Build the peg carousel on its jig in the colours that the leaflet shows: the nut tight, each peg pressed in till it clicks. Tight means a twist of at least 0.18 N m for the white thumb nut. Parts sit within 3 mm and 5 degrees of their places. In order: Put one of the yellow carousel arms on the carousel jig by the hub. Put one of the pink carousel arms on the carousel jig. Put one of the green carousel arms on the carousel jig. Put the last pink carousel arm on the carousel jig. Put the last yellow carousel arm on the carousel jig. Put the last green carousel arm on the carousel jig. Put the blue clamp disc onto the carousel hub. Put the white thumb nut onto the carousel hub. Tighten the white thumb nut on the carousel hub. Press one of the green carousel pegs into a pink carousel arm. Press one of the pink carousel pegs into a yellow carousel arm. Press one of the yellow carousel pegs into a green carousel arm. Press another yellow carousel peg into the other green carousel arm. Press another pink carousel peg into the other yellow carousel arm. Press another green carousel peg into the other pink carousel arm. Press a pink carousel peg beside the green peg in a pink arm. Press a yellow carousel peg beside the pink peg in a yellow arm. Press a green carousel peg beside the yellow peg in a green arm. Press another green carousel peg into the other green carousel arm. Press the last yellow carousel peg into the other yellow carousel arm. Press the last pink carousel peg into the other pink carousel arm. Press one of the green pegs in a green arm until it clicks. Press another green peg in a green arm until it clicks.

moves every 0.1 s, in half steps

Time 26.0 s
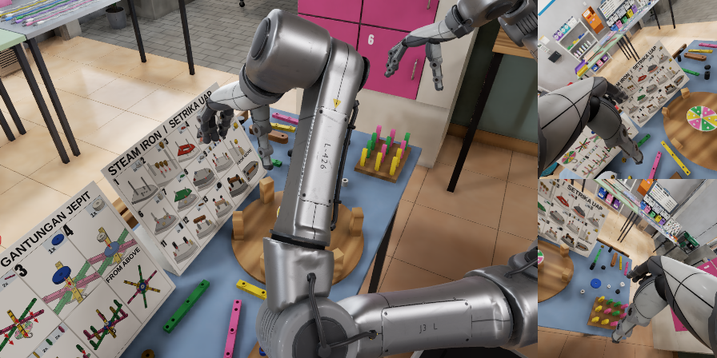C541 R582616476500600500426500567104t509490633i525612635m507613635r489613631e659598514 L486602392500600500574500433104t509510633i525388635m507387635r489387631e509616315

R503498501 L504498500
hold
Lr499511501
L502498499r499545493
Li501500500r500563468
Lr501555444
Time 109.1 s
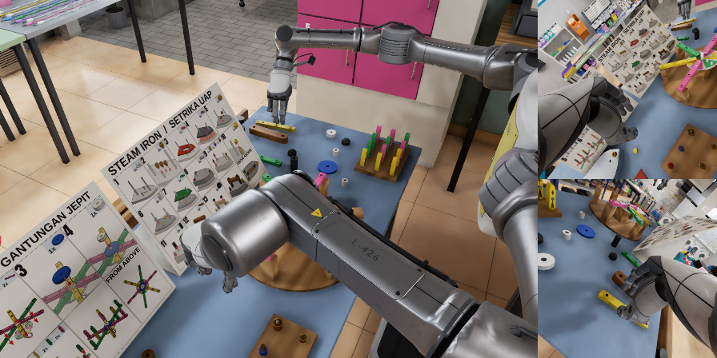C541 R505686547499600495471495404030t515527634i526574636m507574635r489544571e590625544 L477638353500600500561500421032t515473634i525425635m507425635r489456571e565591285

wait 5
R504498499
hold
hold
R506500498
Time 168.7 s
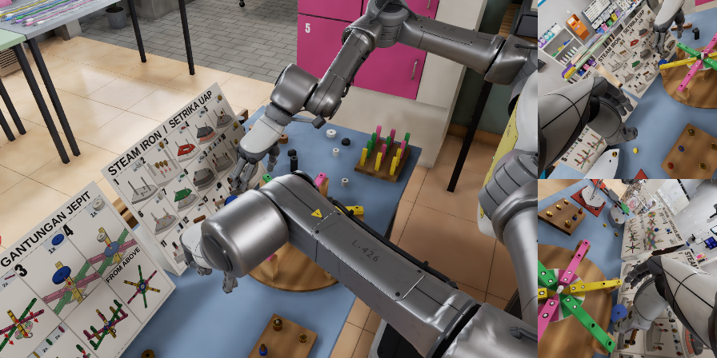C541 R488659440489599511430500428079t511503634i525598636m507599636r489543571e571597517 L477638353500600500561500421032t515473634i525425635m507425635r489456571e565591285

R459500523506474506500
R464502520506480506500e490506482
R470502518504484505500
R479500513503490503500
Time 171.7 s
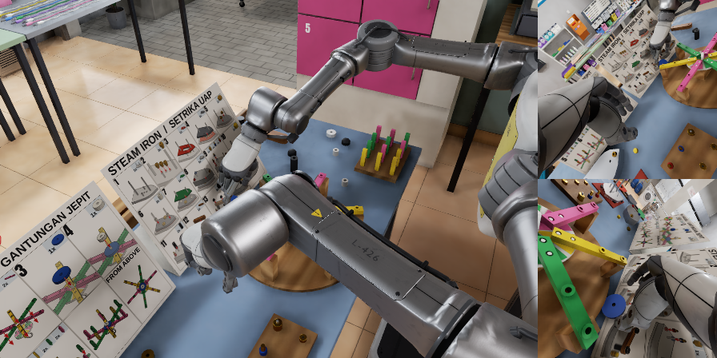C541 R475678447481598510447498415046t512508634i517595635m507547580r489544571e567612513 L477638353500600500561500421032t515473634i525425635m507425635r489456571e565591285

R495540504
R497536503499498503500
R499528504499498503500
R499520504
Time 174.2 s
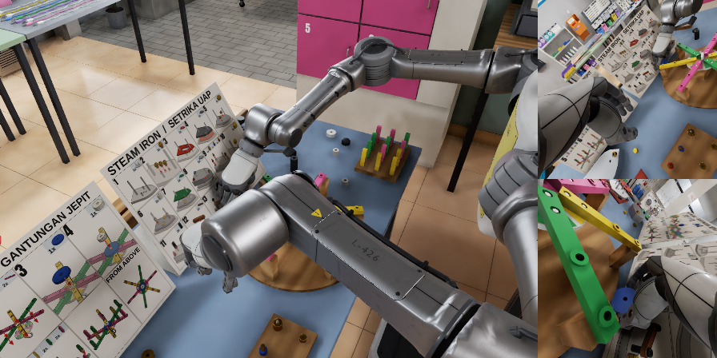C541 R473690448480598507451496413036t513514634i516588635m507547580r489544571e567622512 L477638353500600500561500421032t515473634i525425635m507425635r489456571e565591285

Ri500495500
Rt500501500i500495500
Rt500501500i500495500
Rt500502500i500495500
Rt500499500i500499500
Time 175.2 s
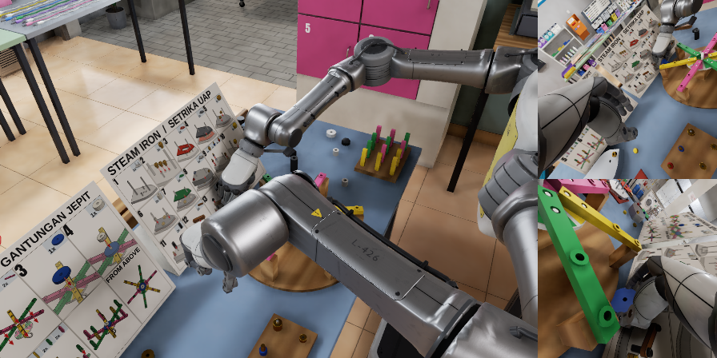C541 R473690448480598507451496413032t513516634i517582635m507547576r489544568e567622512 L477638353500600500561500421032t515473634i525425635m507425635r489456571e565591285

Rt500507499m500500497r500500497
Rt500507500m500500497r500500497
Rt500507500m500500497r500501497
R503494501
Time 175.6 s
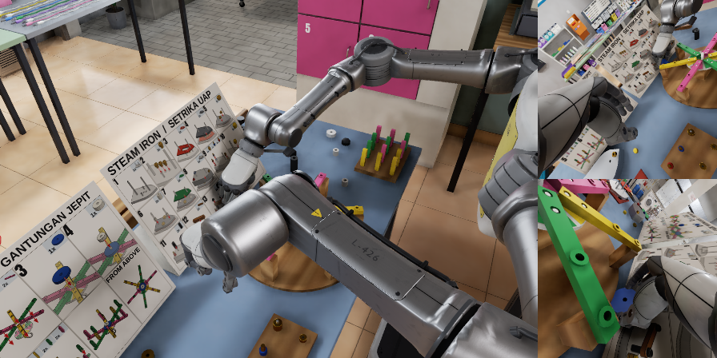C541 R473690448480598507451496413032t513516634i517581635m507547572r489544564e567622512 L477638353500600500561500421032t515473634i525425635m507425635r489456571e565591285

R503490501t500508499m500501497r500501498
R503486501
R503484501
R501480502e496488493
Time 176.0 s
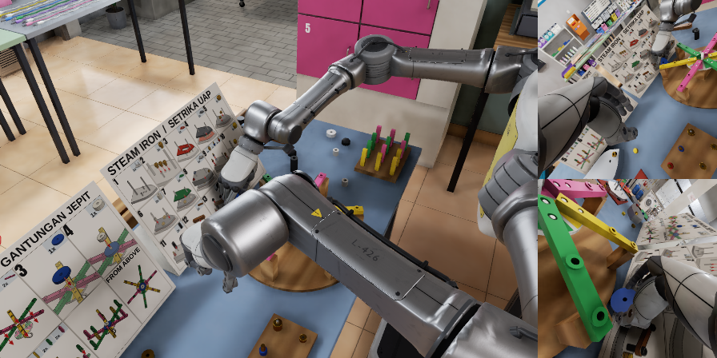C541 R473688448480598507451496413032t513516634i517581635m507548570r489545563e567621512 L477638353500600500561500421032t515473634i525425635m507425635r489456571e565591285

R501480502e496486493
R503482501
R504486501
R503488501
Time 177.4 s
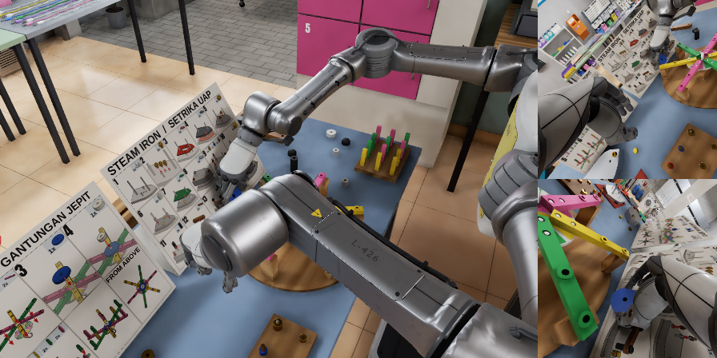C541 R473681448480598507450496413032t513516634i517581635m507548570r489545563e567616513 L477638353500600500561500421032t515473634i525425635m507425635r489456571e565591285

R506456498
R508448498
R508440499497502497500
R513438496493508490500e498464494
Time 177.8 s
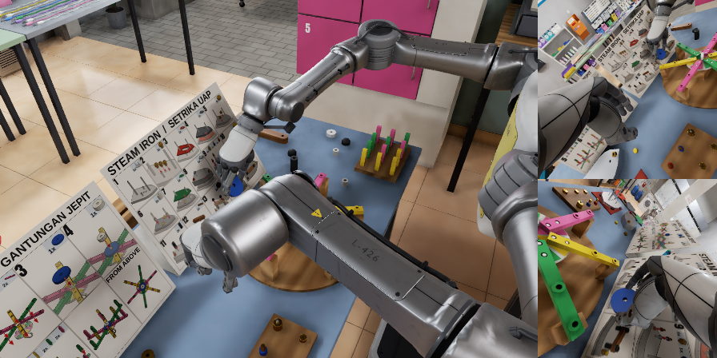C541 R474671448481598506450495414032t513516634i517581635m507548570r489545563e567611514 L477638353500600500561500421032t515473634i525425635m507425635r489456571e565591285

R524440488490514482500
R532452482486516477500
R538468480484518476500
R540484481485518478500
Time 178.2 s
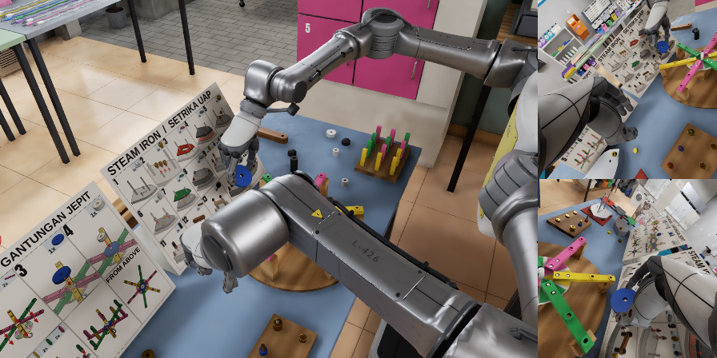C541 R480661444497600497439496421032t513516634i517581635m507548570r489545563e568604515 L477638353500600500561500421032t515473634i525425635m507425635r489456571e565591285

R540492481485518480500
R538498482483518478500
R538500482481518479500e506502513
R539500484481518481500
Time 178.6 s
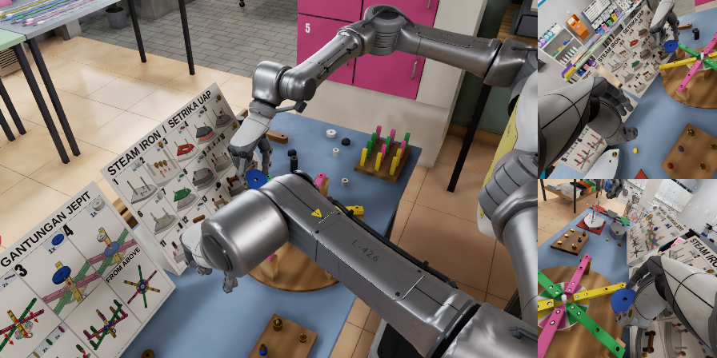C541 R488660440510599486429497429032t513516634i517581635m507548570r489545563e570603518 L477638353500600500561500421032t515473634i525425635m507425635r489456571e565591285

R541502485481518481500
R543504482479518481500
R543502482478518484500
R546502479478516484500
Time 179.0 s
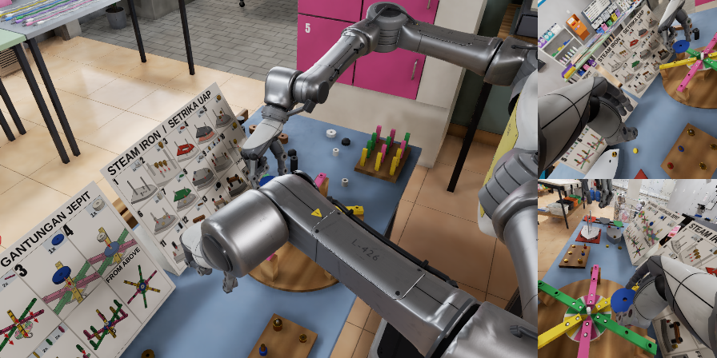C541 R497661435520593470420498440032t513516634i517581635m507548570r489545563e573604524 L477638353500600500561500421032t515473634i525425635m507425635r489456571e565590285

R548504479479516486500e513504521
R548508479481516487500e512500519
R544508480484512488500e511502515
R538512482487508493500
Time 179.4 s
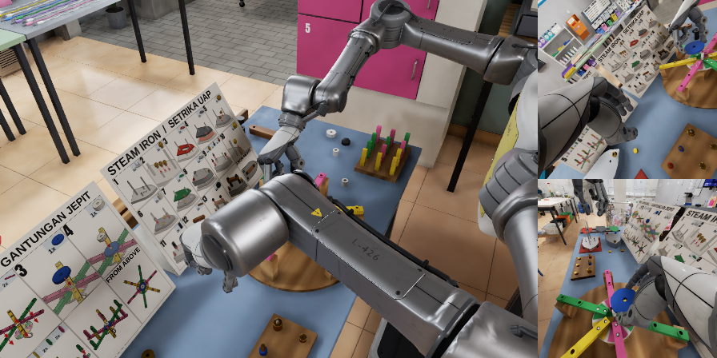C541 R506662429525585454413499451032t513516634i517581635m507548570r489545563e577603529 L477638353500600500561500421032t515473634i525425635m507425635r489456571e565591285

R531512484492504496500
R522508489
R515508495
R510506497
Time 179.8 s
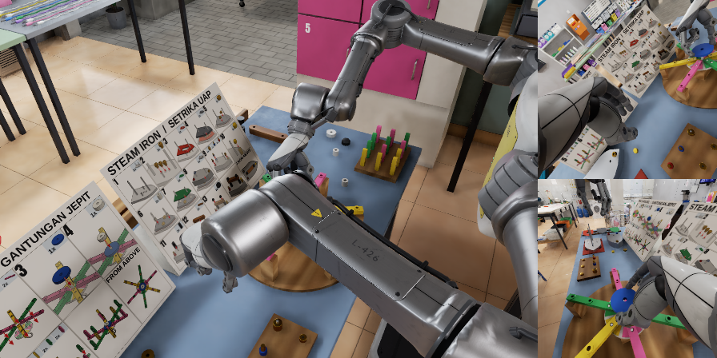C541 R512665426526582449411499453032t513516634i517581635m507548570r489545563e577604530 L477638353500600500561500421032t515473634i525425635m507425635r489456571e565591285

hold
hold
hold
R503500503
R503502503
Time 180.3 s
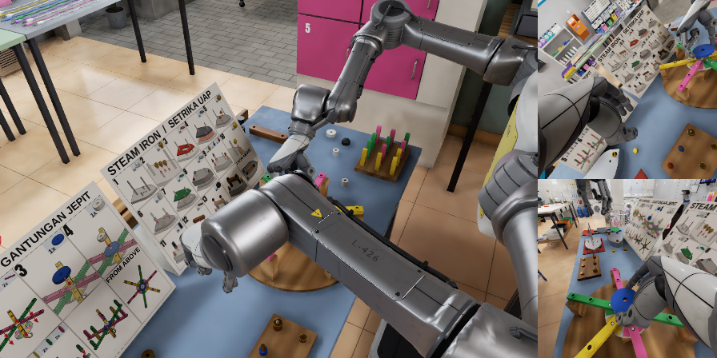C541 R512665426526582449412499453032t513516634i517581635m507548570r489545563e577604530 L477638353500600500561500421032t515473634i525425635m507425635r489456571e565591285

R503504503
R503506503
R503504503
R503502501
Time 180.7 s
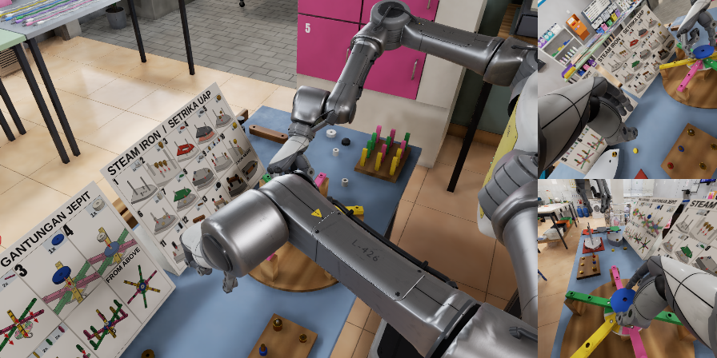C541 R512667427526582449412499453032t513516634i517581635m507548570r489545563e577605530 L477638353500600500561500421032t515473634i525425635m507425635r489456571e565591285

hold
hold
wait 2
R503500501
R503502501
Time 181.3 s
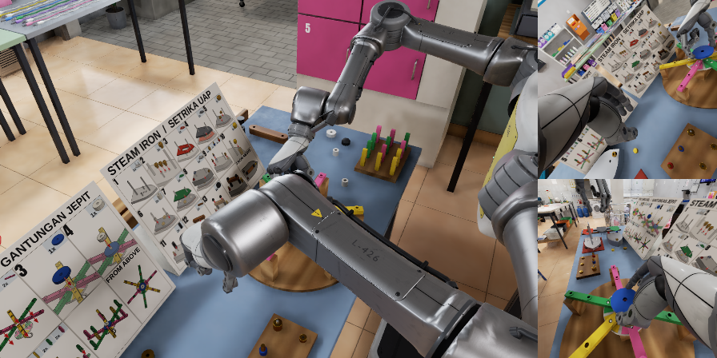C541 R512667427526582449412499453032t513516634i517581635m507548570r489545563e577605530 L477638353500600500561500421032t515473634i525425635m507425635r489456571e565591285

R503506501
R503508501
R504506501
R504506501
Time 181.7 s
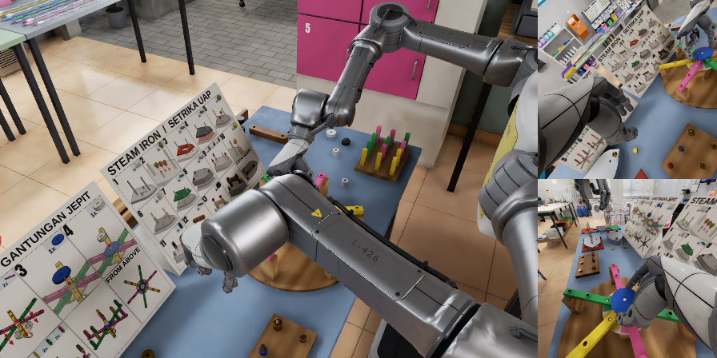C541 R512669427526582449412499453032t513516634i517581635m507548570r489545563e577607530 L477638353500600500561500421032t515473634i525425635m507425635r489456571e565591285

R504508501
R504508499
R502506499
R503504501
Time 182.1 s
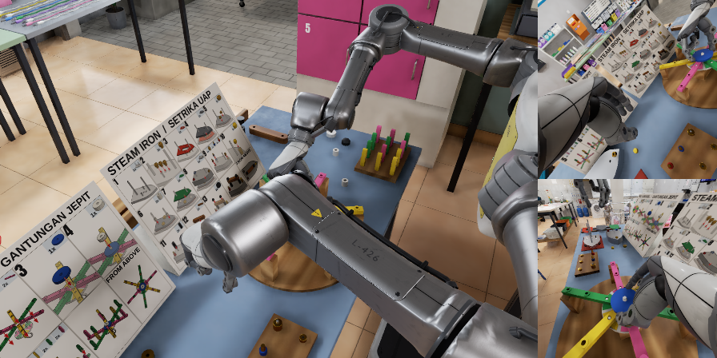C541 R512671427526582449412499453032t513516634i517581635m507548570r489545563e577608530 L477638353500600500561500421032t515473634i525425635m507425635r489456571e565591285

hold
hold
hold
Rt500504500i500496500
Rt500501500i500499500
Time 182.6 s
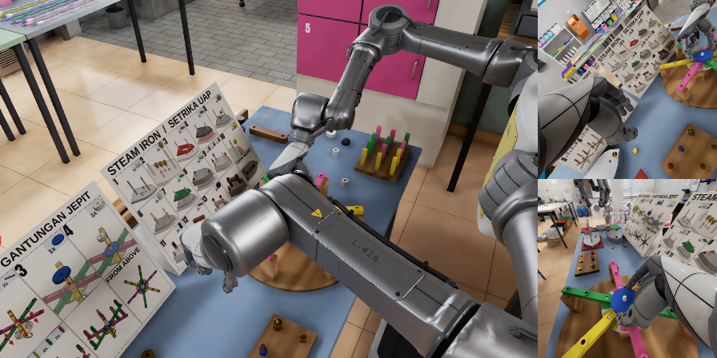C541 R512671427526582449412499453033t513516634i516582635m507548570r489545563e577608530 L477638353500600500561500421032t515473634i525425635m507425635r489456571e565591285

Rt500499500i500501500
Rt500499500
Rt500499500i500501500
Rt500499500i500501500
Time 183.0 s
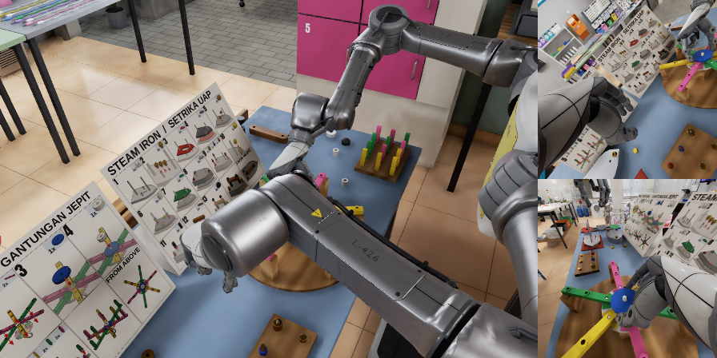C541 R512671427526582449412499453035t513515634i516583636m507548570r489545563e577608530 L477638353500600500561500421032t515473634i525425635m507425635r489456571e565591285

Rt499495500i500505500m500500501
Rt499493500i500509500m500499505r500499504
Rt499493500i500510500m500499507r500499506
Rt499496500m500499507r500499506
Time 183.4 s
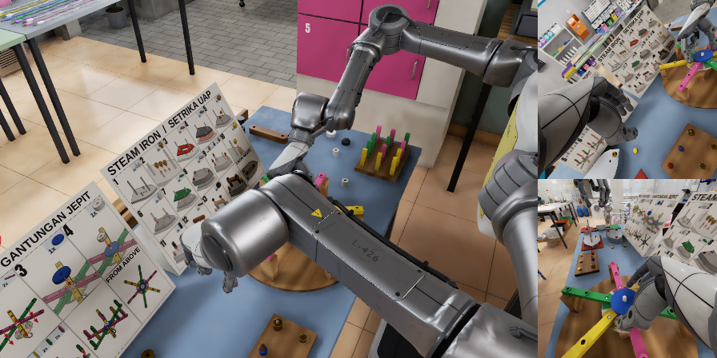C541 R512671427526582449412499453045t512508634i516592636m507547574r489544566e577608530 L477638353500600500561500421032t515473634i525425635m507425635r489456571e565591285

Rt500499500m500500505r500499505
Rm500500503
Rm500500502r500500502
hold
Rm500500501
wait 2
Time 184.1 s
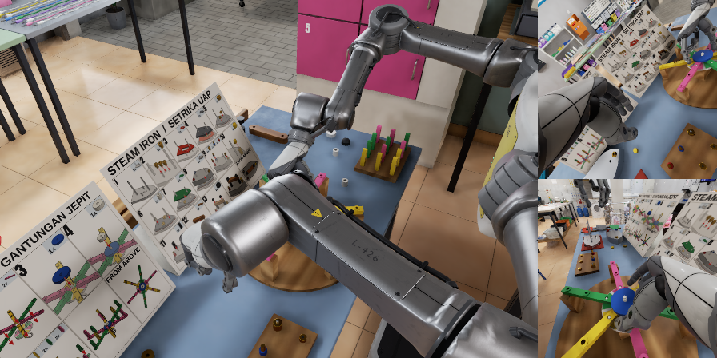C541 R512671427526582449412499453047t511507634i516594636m507547580r489543571e577608530 L477638353500600500561500421032t515473634i525425635m507425635r489456571e565591285

R504494501
R504486501
R505474503e502480499
R506462505
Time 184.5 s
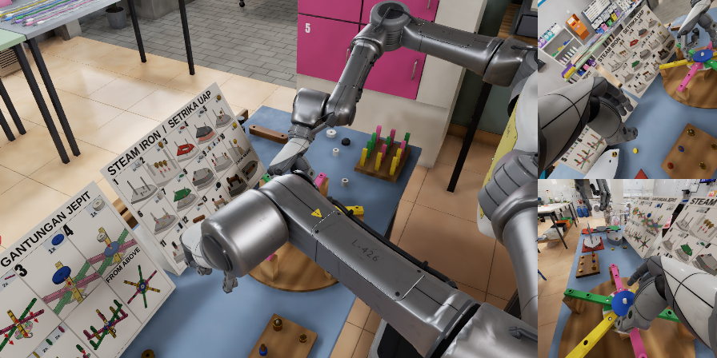C541 R512668428526582449412499453047t511507634i516594636m507547580r489543571e577606530 L477638353500600500561500421032t515473634i525425635m507425635r489456571e565591285

R508452512501500502500
R510446526503498501500
R517454547505494503500
R523464566508490504500
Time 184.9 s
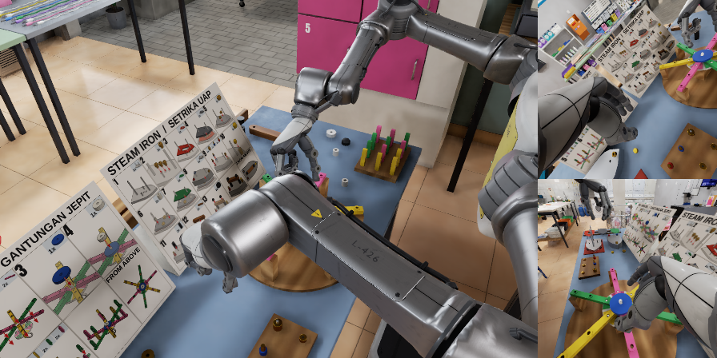C541 R515657435525584452413498451047t511507634i516594636m507547580r489543571e582600535 L477638353500600500561500421032t515473634i525425635m507425635r489456571e565591285

R526482576510488505500e539496542
R527494579510488505500e538502540
R530500581512486505500e540508540
R530502581513484507500e541510537
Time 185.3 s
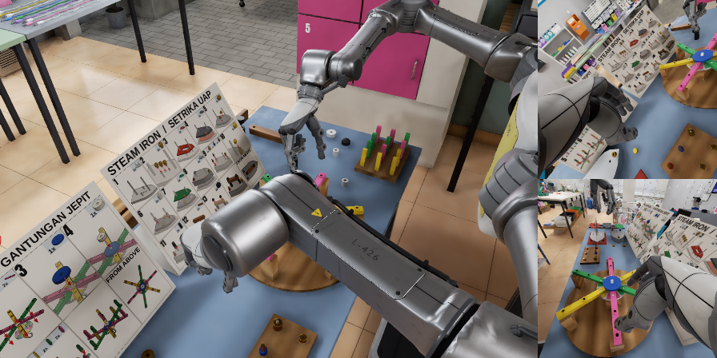C541 R520656453525589461418499443047t511507634i516594636m507547580r489543571e592600545 L477638353500600500561500421032t515473634i525425635m507425635r489456571e565591285

R528502581513484508500e540508533
R527502579513482508500e539508532
R529500579513482508500
R528498581514482510500
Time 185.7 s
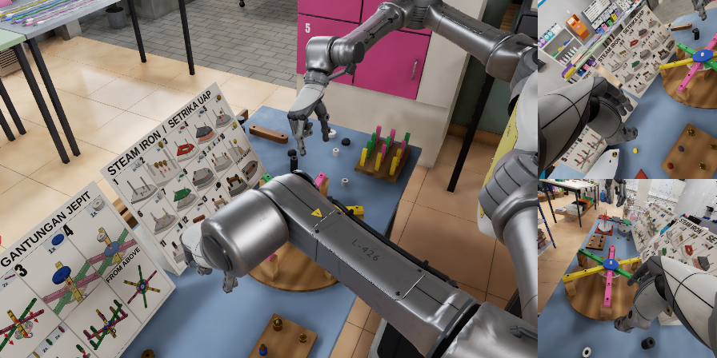C541 R526657471523594473426498433047t511507634i516594636m507547580r489543571e602601553 L477638353500600500561500421032t515473634i525425635m507425635r489456571e565591285

R530498581514482512500
R530498581514482510500
R530500581514482510500e543500522
R529504579512482511500e545498522
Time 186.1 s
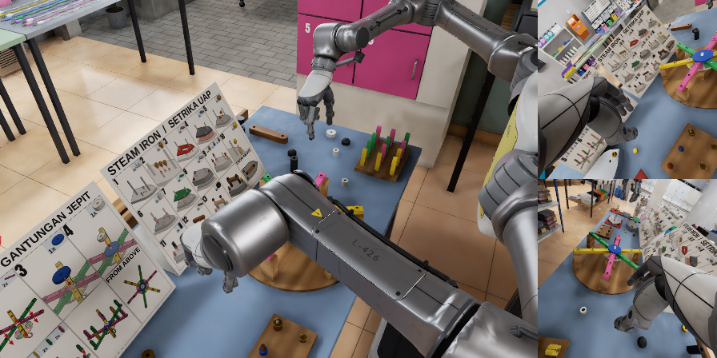C541 R531657487517597484434499425047t511507634i516594636m507547580r489543571e613601559 L477638353500600500561500421032t515473634i525425635m507425635r489456571e565591285

R529504579512482511500
R527502579512482511500
R527504579510484512500
R525508580508486512500
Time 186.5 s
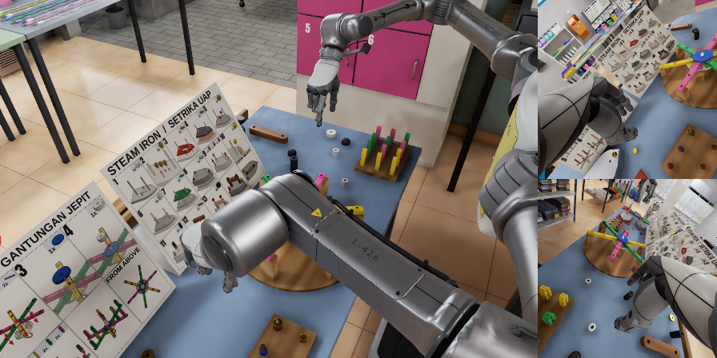C541 R536658504509599493445499417047t511507634i516594636m507547580r489543571e624602564 L477638353500600500561500421032t515473634i525425635m507425635r489456571e565591285

R527516579507488510500e542508514
R529526577507488508500e540508513
R526538569507488508500
R522546564506490506500
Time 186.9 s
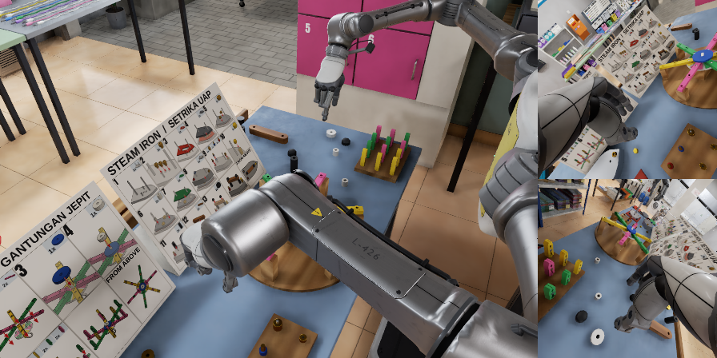C541 R542665523501600499454500411047t511507634i516594636m507547580r489543571e633605567 L477638353500600500561500421032t515473634i525425635m507425635r489456571e565590285

R520548557503496503500
R517542547
R515534539
R513528529
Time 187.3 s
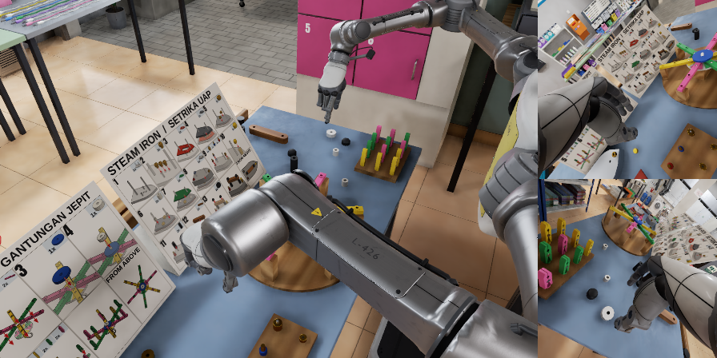C541 R545674533500600500455500411047t511507634i516594636m507547580r489543571e638610568 L477638353500600500561500421032t515473634i525425635m507425635r489456571e565591285

R509518520
R504510511
hold
R503500501
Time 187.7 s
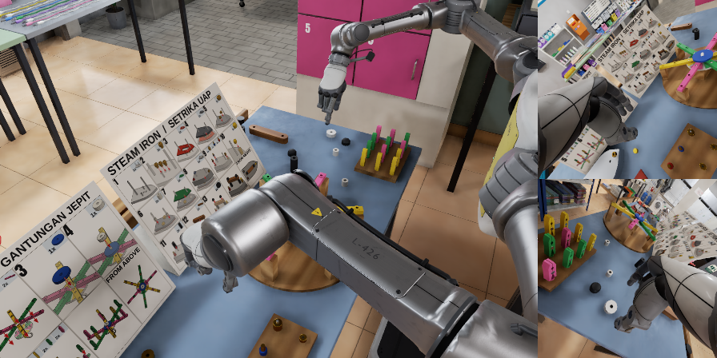C541 R545676535500600500454500411047t511507634i516594636m507547580r489543571e639612569 L477638353500600500561500421032t515473634i525425635m507425635r489456571e565591285

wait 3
Rt500498500i501503500m500500504
Rt499493501i504509501m499505524
Rt498487500i506514500m498530547
Rt498486499i507514499m499557548
